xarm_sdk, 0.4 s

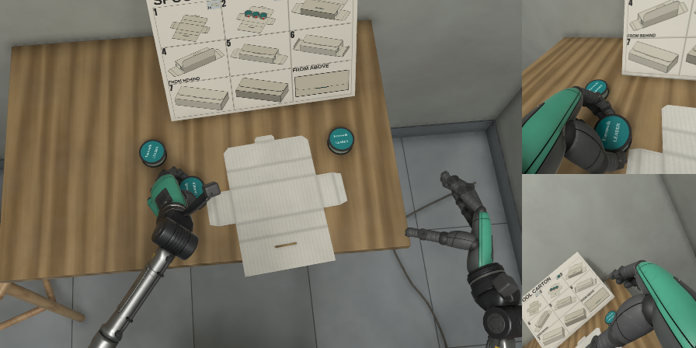R 418 -368 252, 68 69 -26, 72 -69 5, 96, tips 15 -12 123, 21 106 124, 4 106 125, -13 107 122, -28 104 102. L 573 49 54, 26 -36 -89, -82 -57 -1, 52, tips 15 -12 124, 24 -79 125, 7 -79 125, -10 -42 56, -22 -41 51. Base. Camera 154 -40 1241, 34 -5 -94, -14 -99 0
right.set_servo_cartesian([417.5, -368.1, 252.4, 168.4, -74.5, 57.6])
right.set_gripper_position(850)
right.move_thumb(14.9, -12.0, 123.1)
right.move_index(21.1, 105.6, 124.2)
right.move_middle(3.9, 106.3, 125.3)
right.move_ring(-12.6, 106.7, 121.6)
right.move_little(-28.1, 104.4, 102.2)
left.set_servo_cartesian([573.1, 49.1, 53.9, -179.3, -26.5, -55.8])
left.set_gripper_position(459)
left.move_thumb(15.3, -12.0, 124.3)
left.move_index(23.8, -78.6, 125.4)
left.move_middle(6.5, -79.0, 125.1)
left.move_ring(-10.1, -42.0, 56.3)
left.move_little(-21.7, -41.4, 50.8)
base.move(0.0, 0.0, 0.0)

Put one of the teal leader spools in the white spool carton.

right.set_servo_cartesian([417.5, -368.0, 252.1, 168.4, -74.4, 57.5])
left.set_servo_cartesian([524.1, -17.5, 65.9, -179.8, -26.6, -67.6])
left.set_gripper_position(330)
left.move_thumb(16.1, -27.6, 122.4)
left.move_index(22.9, -70.3, 124.5)
left.move_middle(6.5, -72.4, 123.9)
left.move_ring(-10.1, -42.5, 55.8)
left.move_little(-21.3, -41.4, 50.7)
